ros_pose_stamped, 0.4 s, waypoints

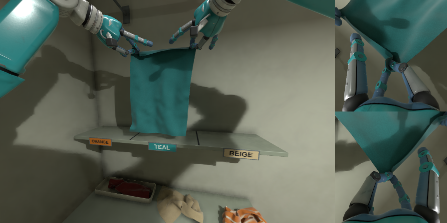R 580 -85 1508, 92 28 -27, 26 7 96, 0, tips 0 -4 121, 75 0 122, 0 4 120, -75 0 122. L 613 120 1500, 76 -60 -26, -21 16 -96, 0, tips 0 2 123, 81 0 120, 0 -5 127, -75 0 122. Base. Head 0 8. Camera 169 0 1332, 99 0 -14, 0 -100 0
right_pose: {position: {x: 0.5799, y: -0.0851, z: 1.5077}, orientation: {x: 0.476, y: 0.637, z: 0.486, w: 0.361}}
right_gripper: {position: 0.0000}
right_thumb: {thumb_x: 0.0000, thumb_y: -0.0043, thumb_z: 0.1211}
right_index: {index_x: 0.0751, index_y: 0.0000, index_z: 0.1222}
right_middle: {middle_x: 0.0000, middle_y: 0.0036, middle_z: 0.1205}
right_ring: {ring_x: -0.0753, ring_y: 0.0000, ring_z: 0.1221}
left_pose: {position: {x: 0.6129, y: 0.1202, z: 1.4998}, orientation: {x: -0.346, y: 0.716, z: -0.546, w: 0.264}}
left_gripper: {position: 0.0000}
left_thumb: {thumb_x: 0.0000, thumb_y: 0.0018, thumb_z: 0.1235}
left_index: {index_x: 0.0811, index_y: 0.0000, index_z: 0.1200}
left_middle: {middle_x: 0.0000, middle_y: -0.0049, middle_z: 0.1271}
left_ring: {ring_x: -0.0755, ring_y: 0.0000, ring_z: 0.1221}
base: {forward: 0.0000, left: 0.0000, turn_left: 0.000}
head: {pan: 0.000, tilt: 0.139}

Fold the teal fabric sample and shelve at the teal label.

right_pose: {position: {x: 0.6223, y: -0.0944, z: 1.5071}, orientation: {x: 0.490, y: 0.625, z: 0.478, w: 0.374}}
right_thumb: {thumb_x: 0.0000, thumb_y: 0.0194, thumb_z: 0.1011}
right_index: {index_x: 0.0750, index_y: 0.0000, index_z: 0.1222}
right_middle: {middle_x: 0.0000, middle_y: -0.0279, middle_z: 0.0895}
right_ring: {ring_x: -0.0752, ring_y: 0.0000, ring_z: 0.1222}
left_pose: {position: {x: 0.6543, y: 0.1132, z: 1.4937}, orientation: {x: -0.364, y: 0.705, z: -0.542, w: 0.278}}
left_thumb: {thumb_x: 0.0000, thumb_y: -0.0281, thumb_z: 0.0973}
left_index: {index_x: 0.0843, index_y: 0.0000, index_z: 0.1176}
left_middle: {middle_x: 0.0000, middle_y: 0.0411, middle_z: 0.0824}
left_ring: {ring_x: -0.0754, ring_y: 0.0000, ring_z: 0.1221}
head: {pan: 0.000, tilt: 0.141}
